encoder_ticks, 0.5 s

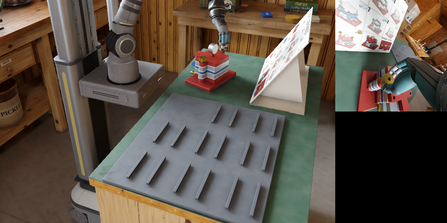R joints -55 15 -18 96 -33 75 105, 438 173 127, 0 0 -100, 53 -85 0, 24, tips 14 21 104, 18 58 105, 4 58 104. Torso joints 490. Base. Camera 728 -1112 657, -32 77 -55, 92 38 -1
1422,2223,1841,3144,1671,2904,3248,24,14,21,104,18,58,105,4,58,104,490,0,0,2048

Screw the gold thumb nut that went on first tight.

1422,2223,1841,3144,1670,2906,3247,33,14,15,104,18,65,105,4,64,105,490,0,0,2048
